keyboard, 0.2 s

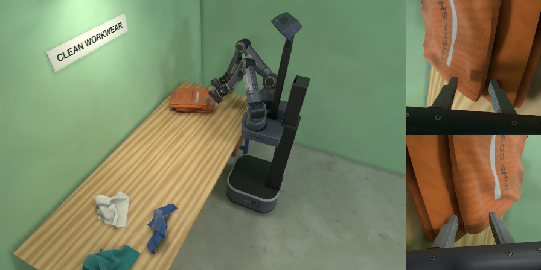R 43 1293 1987, -76 65 5, -65 -76 4, 50. L 29 1293 1805, -76 64 5, 64 76 -4, 51. Base. Camera 2184, 0 68 73, 100 1 0

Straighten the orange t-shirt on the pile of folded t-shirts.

R> a3 L> a3
